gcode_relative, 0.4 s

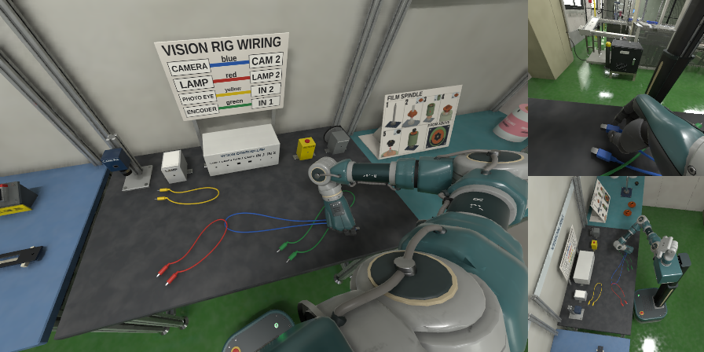R 225 -416 31, -24 -43 -87, -87 49 0, 0, tips 14 38 123, 17 58 125, 6 45 64, -10 41 57, -22 41 51. Base. Camera 120 -42 620, 57 -30 -77, -47 -88 0

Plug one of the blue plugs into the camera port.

G91 G1 X5.6 Y5.4 Z15.4
M100 (ring) -0.9 1.1 -0.9
M100 (little) -0.4 1.2 -0.7
